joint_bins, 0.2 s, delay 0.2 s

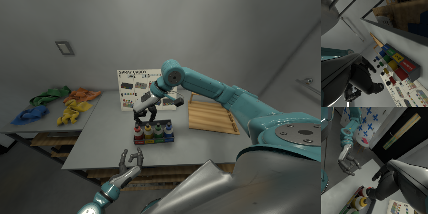R joints 55 50 -44 125 82 -78 -6, 386 -143 256, -1 0 -100, 35 94 0, 16, tips 15 25 124, 16 68 125, 6 43 74. L joints 34 36 -89 118 -63 -24 10, 352 -48 142, 91 -40 -9, 40 92 0, 23, tips 15 -20 124, 15 -74 125, 6 -44 74. Torso joints 377. Base. Head -32 45. Camera 115 -44 616, 60 -38 -70, -54 -84 0

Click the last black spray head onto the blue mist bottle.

122 125 125 109 126 136 109 42 128 128 128 128 128 128 128 128 128 128 128 128 128 128 128 128 62 128 128 128 128 128 128 128 128 128 128 128 128 128 128 128
